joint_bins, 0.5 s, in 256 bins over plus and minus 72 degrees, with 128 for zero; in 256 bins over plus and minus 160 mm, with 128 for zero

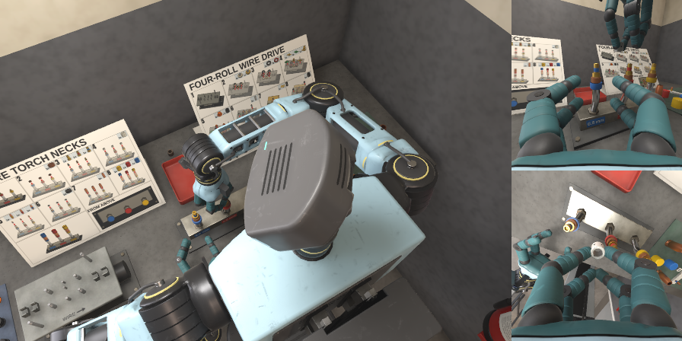R joints 78 6 -83 104 -100 99 -19, 337 64 204, 0 -1 -100, 42 -91 1, 13, tips 18 -13 130, 19 16 130, -19 4 130, -19 -7 130. L joints 29 56 -121 112 -101 -91 -141, 290 152 120, 90 -38 22, -39 -92 0, 42, tips 19 29 131, 19 -30 132, -19 -29 131, -19 29 131. Torso joints 779. Base. Camera -88 165 1079, 45 -23 -86, -49 -87 -2

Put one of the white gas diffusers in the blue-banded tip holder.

126 115 124 113 125 123 127 0 128 128 128 128 128 128 128 128 128 128 128 128 128 128 128 128 128 128 128 96 128 128 128 128 128 128 128 128 128 128 128 128 128 128 128 128
